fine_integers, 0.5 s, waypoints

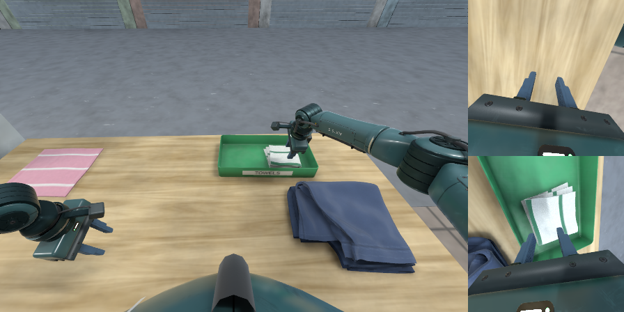R 676 -221 904, 35 1 -94, 94 -1 35, 43. L 314 324 922, 17 -15 -97, -98 -1 -18, 40. Base. Head 0 42. Camera 113 0 1382, 74 0 -67, 0 -100 0
67553,-22143,90417,20460,20188,3745,4280,31409,32353,92187,-21834,22005,-3547,3994,0,0,0,-13,7339

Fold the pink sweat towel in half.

63447,-22165,96326,20450,20171,3754,4276,31413,32361,92184,-21833,22005,-3545,4080,-3,3,0,-13,7347
